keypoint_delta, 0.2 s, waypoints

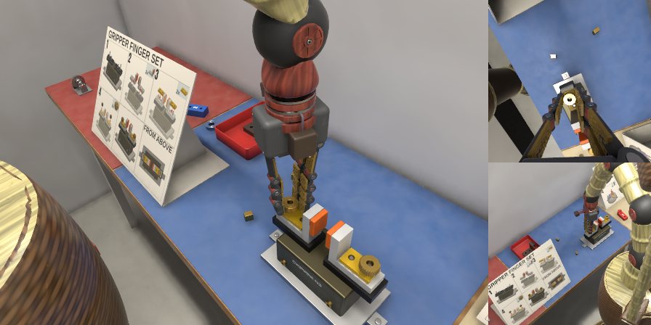R 38 416 374, 0 100 0, 95 0 32, 25. Camera 554, -6 66 75, 100 9 0

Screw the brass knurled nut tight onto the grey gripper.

R500499500511499521491499480
